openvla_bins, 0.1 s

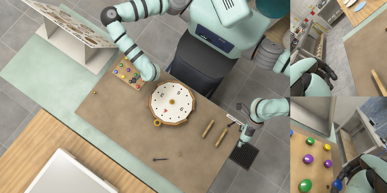R -18 -150 1325, -1 24 97, -28 -93 23, 7, tips 15 25 90, 15 51 92, 6 38 52. L 411 177 1144, -1 25 97, 27 -93 24, 24, tips 14 -14 90, 13 -65 92, 5 -36 62. Base. Camera 1289, 1 -24 -97

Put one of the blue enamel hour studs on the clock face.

139 136 122 128 128 128 0 128 129 128 128 128 128 128 128 128 128 128 128 128 128 128 79 128 128 128 128 128 128 128 128 128 128 128 128
